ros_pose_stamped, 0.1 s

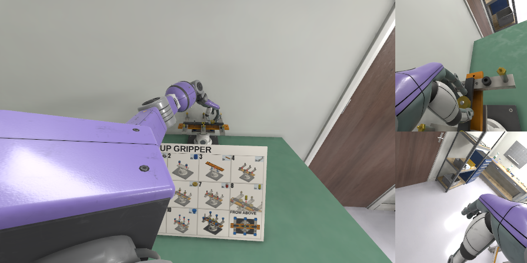R 380 -438 475, 0 0 -100, 98 -18 0, 96, tips 15 -12 123, 21 106 124, 4 106 125, -13 107 122. L 516 655 169, 3 0 -100, -100 -1 -3, 27, tips 20 -26 124, 25 -70 126, 5 -65 124, -10 -43 56. Base. Head 63 32. Camera 127 80 517, 39 76 -52, 89 -45 0
right_pose: {position: {x: 0.3804, y: -0.4382, z: 0.4753}, orientation: {x: 0.767, y: 0.642, z: -0.001, w: 0.000}}
right_gripper: {position: 0.0960}
right_thumb: {thumb_x: 0.0150, thumb_y: -0.0120, thumb_z: 0.1231}
right_index: {index_x: 0.0211, index_y: 0.1057, index_z: 0.1242}
right_middle: {middle_x: 0.0040, middle_y: 0.1062, middle_z: 0.1253}
right_ring: {ring_x: -0.0125, ring_y: 0.1067, ring_z: 0.1216}
left_pose: {position: {x: 0.5157, y: 0.6546, z: 0.1688}, orientation: {x: -0.709, y: 0.705, z: -0.009, w: 0.010}}
left_gripper: {position: 0.0270}
left_thumb: {thumb_x: 0.0203, thumb_y: -0.0256, thumb_z: 0.1240}
left_index: {index_x: 0.0248, index_y: -0.0698, index_z: 0.1260}
left_middle: {middle_x: 0.0054, middle_y: -0.0654, middle_z: 0.1242}
left_ring: {ring_x: -0.0099, ring_y: -0.0426, ring_z: 0.0561}
base: {forward: 0.0000, left: 0.0000, turn_left: 0.000}
head: {pan: 1.101, tilt: 0.550}

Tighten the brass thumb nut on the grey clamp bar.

right_pose: {position: {x: 0.3803, y: -0.4379, z: 0.4754}, orientation: {x: 0.767, y: 0.642, z: -0.001, w: 0.000}}
right_thumb: {thumb_x: 0.0149, thumb_y: -0.0119, thumb_z: 0.1231}
left_pose: {position: {x: 0.5148, y: 0.6543, z: 0.1681}, orientation: {x: -0.709, y: 0.705, z: -0.009, w: 0.007}}
left_gripper: {position: 0.0378}
left_thumb: {thumb_x: 0.0153, thumb_y: -0.0206, thumb_z: 0.1240}
left_index: {index_x: 0.0238, index_y: -0.0728, index_z: 0.1250}
left_middle: {middle_x: 0.0061, middle_y: -0.0738, middle_z: 0.1251}
left_ring: {ring_x: -0.0100, ring_y: -0.0419, ring_z: 0.0606}
base: {forward: -0.0001, left: 0.0001, turn_left: 0.001}
head: {pan: 1.099, tilt: 0.550}
